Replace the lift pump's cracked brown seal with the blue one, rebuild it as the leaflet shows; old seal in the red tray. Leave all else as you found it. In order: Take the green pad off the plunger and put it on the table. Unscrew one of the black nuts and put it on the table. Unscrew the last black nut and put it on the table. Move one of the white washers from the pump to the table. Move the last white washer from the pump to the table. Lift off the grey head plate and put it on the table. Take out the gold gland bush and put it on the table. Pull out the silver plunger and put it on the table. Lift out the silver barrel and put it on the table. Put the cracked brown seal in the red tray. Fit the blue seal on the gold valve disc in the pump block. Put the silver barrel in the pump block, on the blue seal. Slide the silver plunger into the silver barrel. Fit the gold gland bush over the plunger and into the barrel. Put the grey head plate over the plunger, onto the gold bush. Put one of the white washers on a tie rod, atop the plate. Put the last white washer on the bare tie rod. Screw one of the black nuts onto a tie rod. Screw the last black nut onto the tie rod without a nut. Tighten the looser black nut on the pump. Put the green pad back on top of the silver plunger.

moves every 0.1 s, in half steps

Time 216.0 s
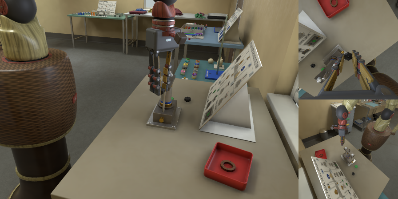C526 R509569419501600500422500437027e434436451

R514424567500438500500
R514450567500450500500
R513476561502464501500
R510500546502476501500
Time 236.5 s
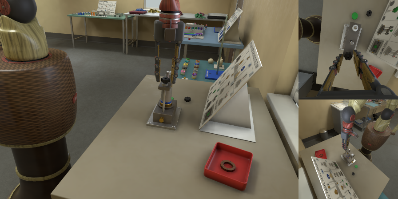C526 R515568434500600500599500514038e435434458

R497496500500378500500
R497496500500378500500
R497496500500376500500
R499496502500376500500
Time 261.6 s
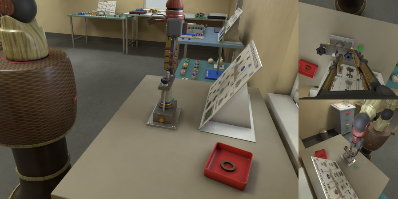C526 R521568459500600500490500600038e438434469

R498496499500378500500
R498498499500378500500
R498498499500378500500
R497496500500378500500
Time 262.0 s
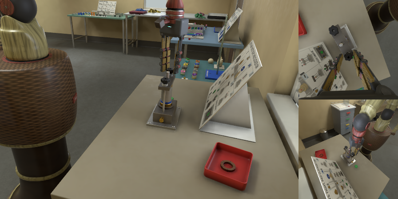C526 R521568458500600500416500555038e438435469

R497496500501376498500
R497496500501376498500
R497496500500380500500
R497496500498394499500
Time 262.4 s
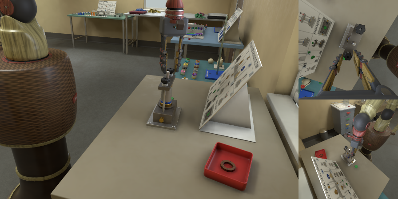C526 R520568458500600500404500471038e438434469

R497498500500412500481
R497498500500448500500
hold
hold
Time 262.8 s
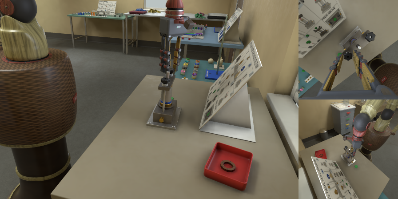C526 R520568458500600500418500442034e438434469

hold
hold
R496496499500500500500
hold
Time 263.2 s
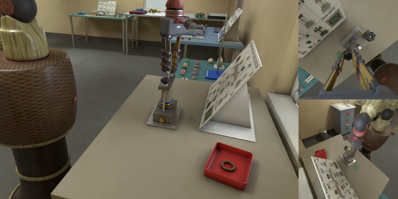C526 R520568458500600500418500442027e438434469

hold
hold
R496496499500508500500
R498496499500550500500
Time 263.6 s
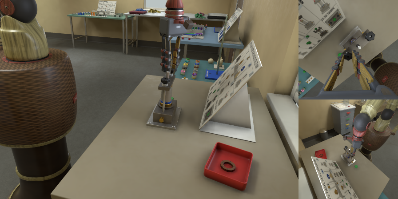C526 R520568458500600500415500447027e438434469

R498496499500594500490
R498496499500618500500
R497496498500622500500
R497496498500624500500
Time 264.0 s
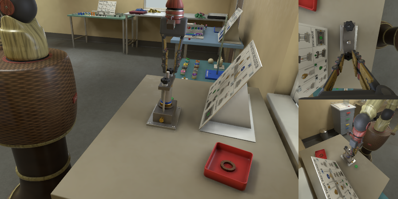C526 R521568459500600500404500528027e438434469

R496496499500624500500
R497496498500622500500
R497496498500622500500
R497496498500624500500
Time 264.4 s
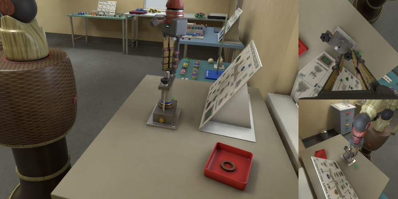C526 R521568459500600500462500593027e438434469

R497496498500624500500
R497496498500622500500
R497496498500622500500
R496496499500624500500
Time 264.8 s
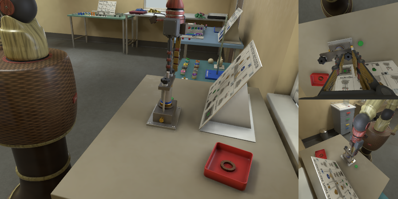C526 R522568459500600500549500587027e438434469

R497498500500624500500
R497498500500622500500
R497498500500622500500
R497498500500622500500
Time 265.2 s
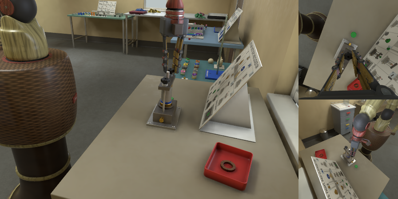C526 R521568458500600500599500516027e438435468

R496498502500624500500
R496498502500624500500
R496498502500622500500
R497498500500622500500
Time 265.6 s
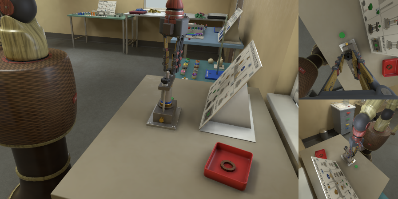C526 R521568458500600500575500433027e438434469

R499498502500620500500
R499498502500608500500
R499498502500588500500
R499498502500552500500
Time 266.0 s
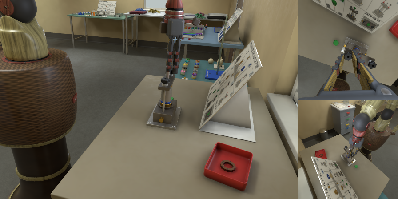C526 R521568458500600500512500401027e438434469

hold
hold
R499498502500500500500
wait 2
R497496500500500500500
hold
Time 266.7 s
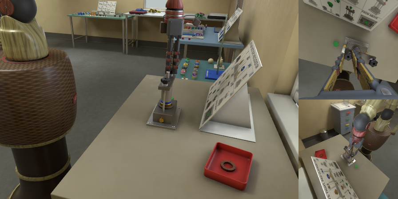C526 R521568458500600500508500400027e438434469

hold
hold
R497496500500500500515
R497496500500500500511
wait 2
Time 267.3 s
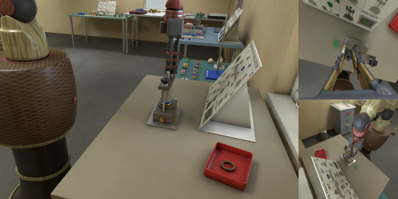C526 R521568458500600500508500400028e438434469

hold
hold
R500498500500496500500
R498498499500460500500
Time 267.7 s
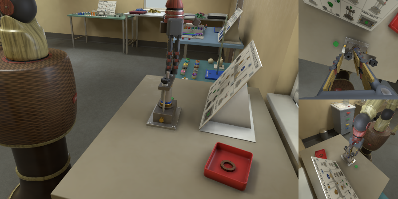C526 R521568458500600500509500400038e438434469

R498498499500414500500
R497496498500388500500
R498496499500380500500
R497498500500378500500
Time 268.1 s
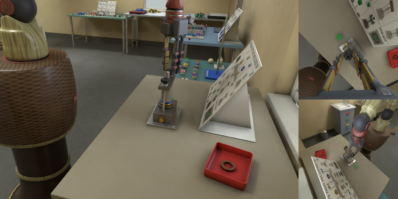C526 R521568458500600500573500432038e438434469

R497498500500378500500
R496498499500378500500
R497496498500378500500
R498496499500376500500
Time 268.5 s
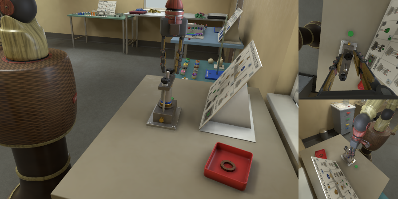C526 R521568458500600500599500514038e438434469

R500496500500376500500
R500498500500378500500
R498496499500378500500
R497496498500378500500
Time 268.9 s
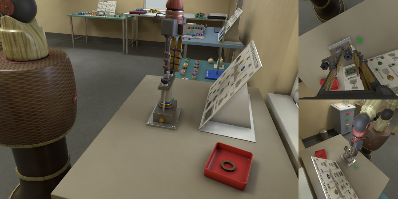C526 R521568458500600500551500586038e438434469

R496496499500378500500
R496498499500378500500
R498496499500376500500
R498496499500376500500
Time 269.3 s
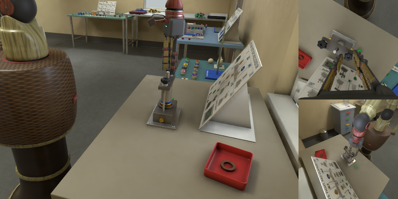C526 R521568458500600500464500593038e438434468

R499496502500378500500
R497498500500378500500
R497498500500378500500
R497498500500378500500
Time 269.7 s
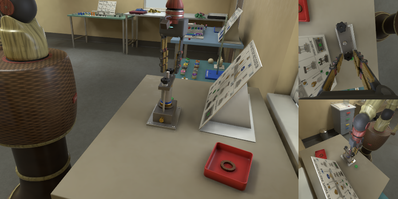C526 R521568458500600500405500531038e438435468

R499498502498378499500
R499498502501388498500
R497496500500404500481
R498496499500438500500
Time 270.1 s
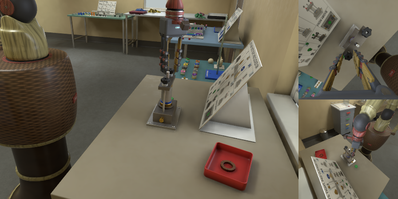C526 R520568458500600500412500452038e438435469

R497496500500472500500
hold
hold
hold
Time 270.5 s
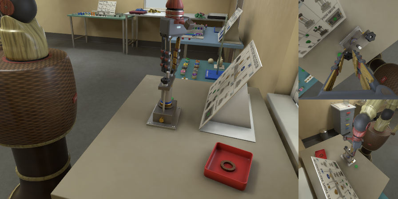C526 R520568458500600500419500442028e438434469

hold
hold
hold
hold
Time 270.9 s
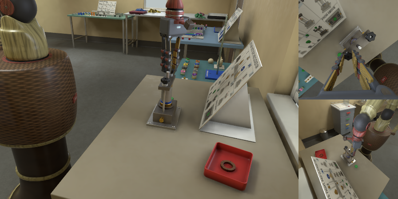C526 R520568458500600500419500442027e438434469

R498498499500502500500
R498498499500536500500
R498498499500584500500
R498498499500614500500
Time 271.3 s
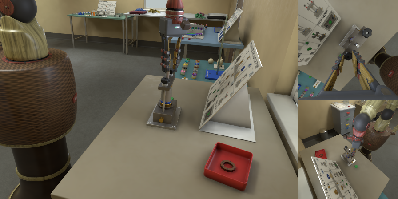C526 R520568459500600500405500467027e438435469

R498498499500622500500
R496496499500622500500
R496496499500622500500
R496496499500624500500
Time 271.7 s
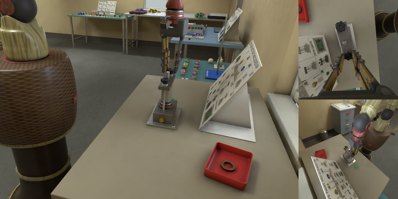C526 R521568459500600500415500553027e438434469

R496498499500624500500
R496498499500622500500
R494498498500622500500
R493498499500624500500
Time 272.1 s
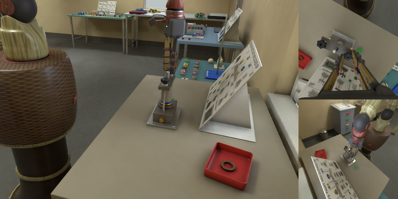C526 R521568459500600500488500599027e438434469

R494498501500624500500
R494498501500622500500
R494498501500622500500
R494498501500622500500
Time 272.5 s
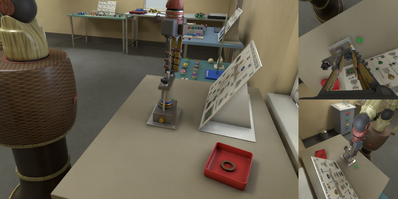C526 R522568458500600500570500571027e438434469

R494498501500624500500
R496498502500624500500
R496498502500622500500
R496498502500622500500
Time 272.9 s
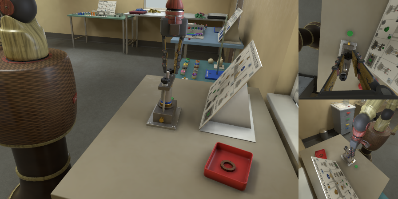C526 R521569458500600500599500490027e438434469

R499498502500622500500
R499498502500624500500
R499498502501622498500
R499498502501612498500
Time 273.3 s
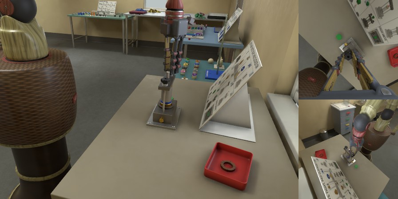C526 R521569458500600500554500416027e438435469

R499498502501596498515
R499498502501564498511
hold
hold
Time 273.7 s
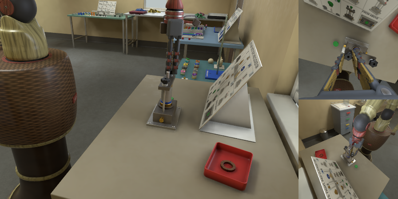C526 R521569458500600500509500400031e438435469

R497496500500500500500
hold
R497496498500498500500
R497496498500464500500
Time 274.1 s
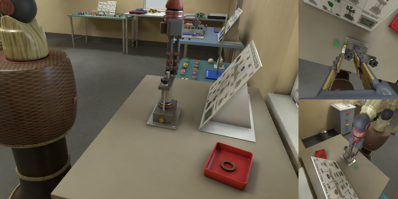C526 R521569458500600500509500400038e438435469

R498496499500416500500
R500496500500386500500
R498498499500378500500
R496498499500378500500
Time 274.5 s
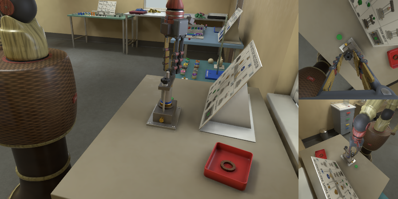C526 R521569458500600500573500432038e438435469

R496496499500378500500
R498496499500376500500
R500496500500376500500
R499498502500378500500
